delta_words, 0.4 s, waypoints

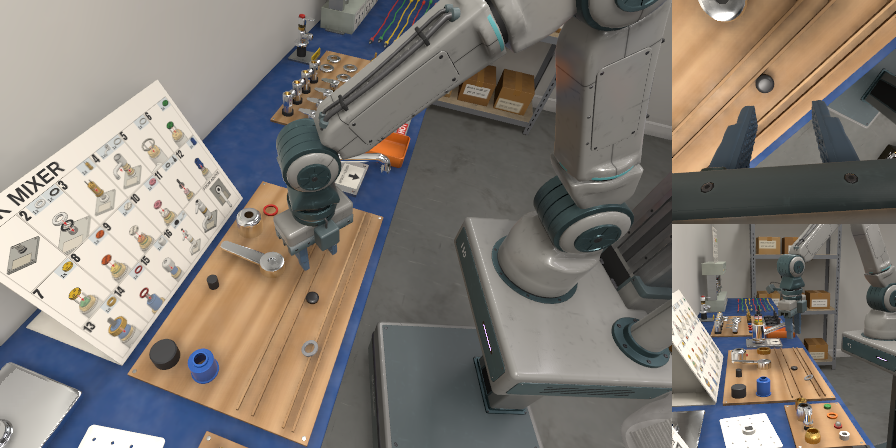R 14 513 382, 10 99 8, 82 -13 56, 45. Camera 641, 6 75 66, 100 -9 0

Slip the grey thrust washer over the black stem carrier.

R left 5 down 77 near 113 tipaway 1 ccw 3 tipright 2
